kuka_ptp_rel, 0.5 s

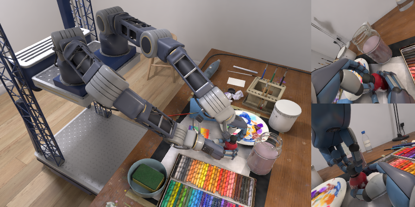R joints 30 83 38 85 -31 -41 51, 897 -93 38, 54 77 -34, 82 -58 0, 39, tips 13 13 104, 20 64 105, 6 65 105, -9 36 47. L joints -23 80 8 29 132 -64 -93, 898 -89 87, 0 -1 -100, -72 -70 0, 23, tips 13 -19 105, 20 -55 106, 6 -56 106, -9 -34 55. Torso joints 525. Camera 914 -693 734, -37 65 -67, 87 49 -1

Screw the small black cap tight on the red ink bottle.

R: GRIP(24.2)
R: SET_thumb({thumb_x 1.2, thumb_y 0.8, thumb_z 0.9})
R: SET_middle({middle_x 0.7, middle_y 0.5, middle_z 0.9})
L: GRIP(4.1)
L: SET_thumb({thumb_x 4.1, thumb_y -32.0, thumb_z -15.2})
L: SET_index({index_x -2.4, index_y 15.7, index_z -7.1})
L: SET_middle({middle_x -1.5, middle_y 13.8, middle_z -8.3})
L: SET_ring({ring_x 0.0, ring_y 0.0, ring_z -3.1})
